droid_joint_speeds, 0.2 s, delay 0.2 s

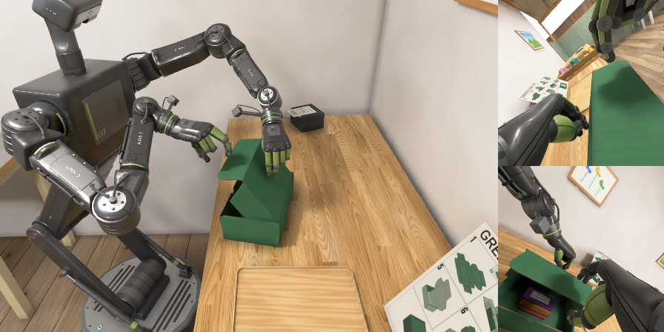R joints 67 17 -71 132 10 -112 79, 439 4 1038, 46 9 -88, 89 1 46, 59, tips 14 9 124, 24 84 126, 7 84 126, -10 40 66, -21 39 59. L joints 111 28 -133 81 -6 25 107, 580 60 967, 11 -23 -97, -39 89 -26, 0, tips 14 -58 118, 22 -47 123, 5 -41 118, -10 -43 56, -22 -42 51. Torso joints 406. Base. Camera 827 -749 1543, -30 78 -55, 94 34 -5

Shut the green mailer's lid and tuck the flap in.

[-0.09, -0.06, -0.17, -0.09, -0.16, 0.07, 0.04, 0.38, 0.000, 0.000, 0.000, 0.000, 0.000, 0.000, 0.000, 0.000, 0.000, 0.000, 0.000, 0.000, 0.000, 0.000, 0.000, 0.00, 0.00, 0.00, 0.00, 0.00, 0.00, 0.00, 1.00, 0.000, 0.000, 0.000, 0.000, 0.000, 0.000, 0.000, 0.000, 0.000, 0.000, 0.000, 0.000, 0.000, 0.000, 0.000, 0.000, 0.000, 0.000, 0.00]
